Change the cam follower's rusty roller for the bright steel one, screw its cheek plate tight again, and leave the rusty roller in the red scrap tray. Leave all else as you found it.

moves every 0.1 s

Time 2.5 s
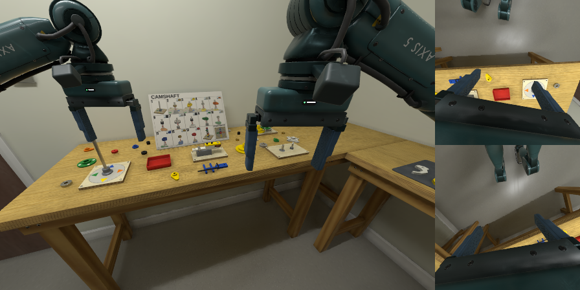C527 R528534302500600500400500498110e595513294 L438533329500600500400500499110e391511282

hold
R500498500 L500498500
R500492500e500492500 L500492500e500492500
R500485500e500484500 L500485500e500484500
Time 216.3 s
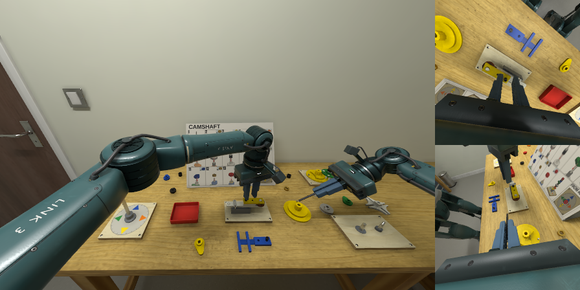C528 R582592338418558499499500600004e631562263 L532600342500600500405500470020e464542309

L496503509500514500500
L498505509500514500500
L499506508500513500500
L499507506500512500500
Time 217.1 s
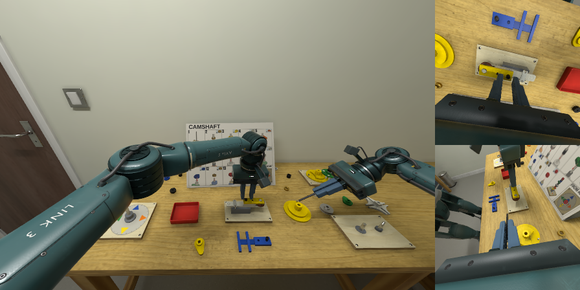C528 R582592338418558499499500600004e631562263 L531607347500600500400500500020e465546309

hold
hold
hold
L500502500500499499496
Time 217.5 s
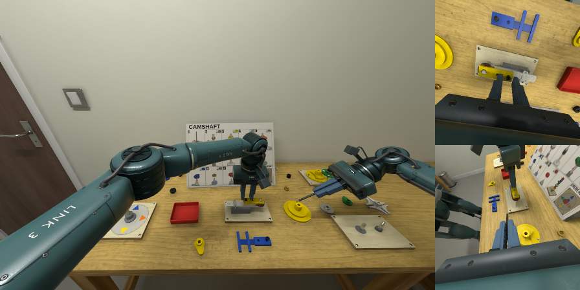C528 R582592338418558499499500600004e631562263 L531607347499600500400499500019e466547309

L499504500
L498505500
L499504499
L499503499
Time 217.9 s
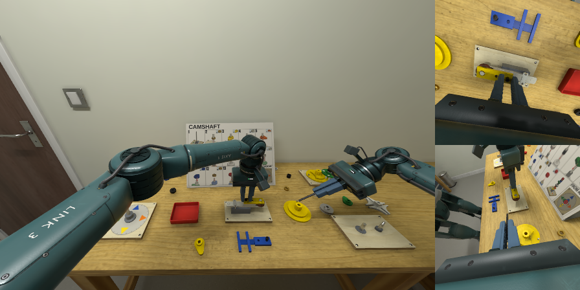C528 R582592338418558499499500600004e631562263 L530609347500600500400500499016e465548309

hold
hold
hold
L500500500500500500496
hold
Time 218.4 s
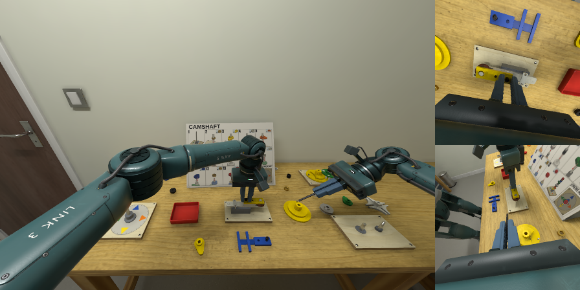C528 R582592338418558499499500600004e631562263 L530609347500600500400500499012e465548309

L500500500500500500497
hold
L500500500500500500497
hold
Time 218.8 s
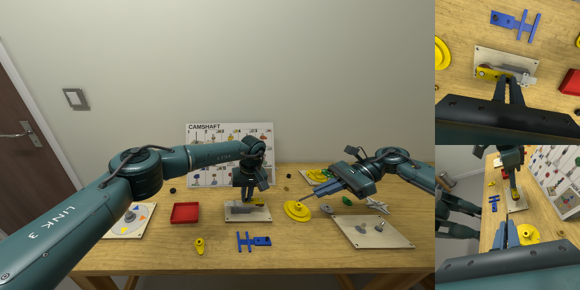C528 R582592338418558499499500600004e631562263 L530609347500600500400500499009e465548309

hold
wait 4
L499500500500495500500
L499500500500487500500
L500500500500482500500
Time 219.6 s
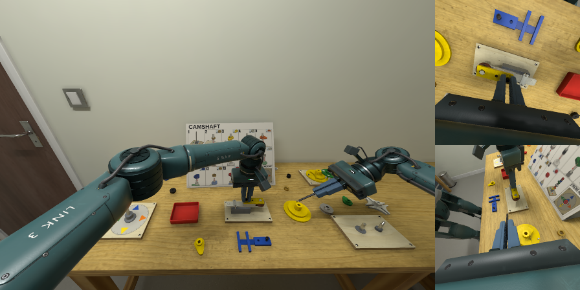C528 R582592338418557499499500600004e631562263 L530609347500600500401500490009e465548309

L500500500500480500500
L500500500500479500500
L500500500500480500500
L500500500500480500500
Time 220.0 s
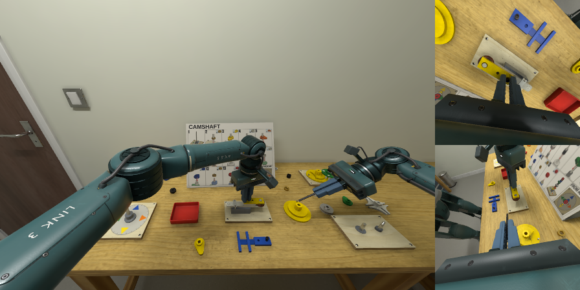C528 R582592338418558499499500600004e631562263 L530609347500600500408500460009e465548309

L499500500500480500500
L499500500500480500500
L500500500500480500500
L500500500500480500500
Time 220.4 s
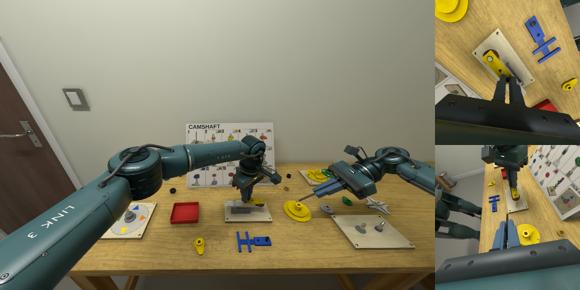C528 R582592338418557499499500600004e631562263 L530609347500600500425500434009e465547309

L500500500499480500500
L500500500499480500500
L500500500500482500500
L500500500500489501500
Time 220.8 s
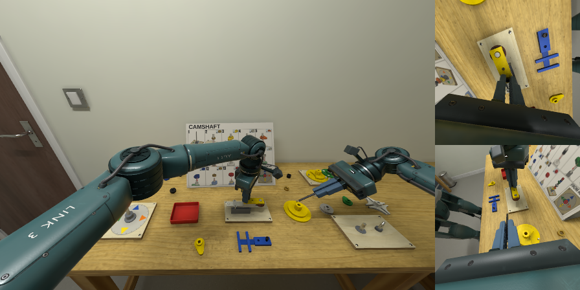C528 R582592338418558499499500600004e631562263 L530609347500600499448500415009e465547309

hold
hold
L500500500500497500500
L500500500500478500500
